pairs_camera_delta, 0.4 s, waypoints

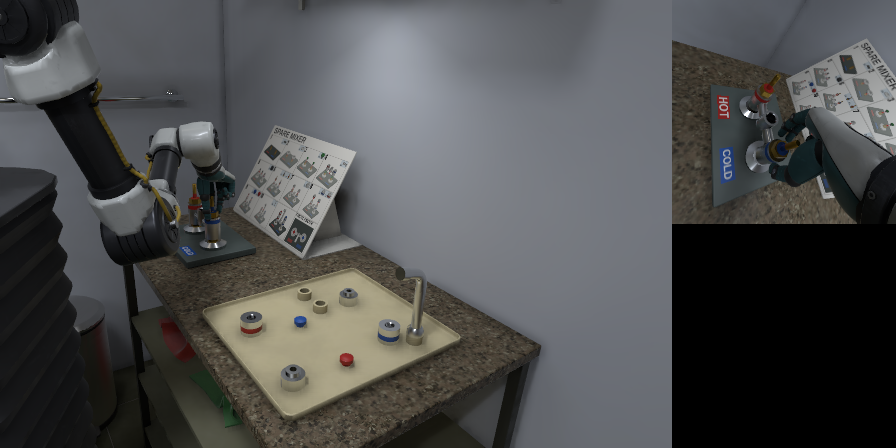R -306 -31 1156, -5 94 35, 5 -35 94, 44, tips 15 18 124, 24 76 125, 6 76 125, -10 40 65, -21 39 58. Base. Camera 512, 5 -93 -36

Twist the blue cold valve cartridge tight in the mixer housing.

position x=+0 y=-1 z=-1 rotation rx=+2.8 ry=-47.6 rz=-17.5 grip=-1 thumb thumb_x=+0 thumb_y=+0 thumb_z=+0 index index_x=+0 index_y=+1 index_z=+0 middle middle_x=+0 middle_y=+1 middle_z=+0 ring ring_x=+0 ring_y=+0 ring_z=+1 little little_x=+0 little_y=+0 little_z=+1 | base forward=+0 left=+0 turn_left=+0.0
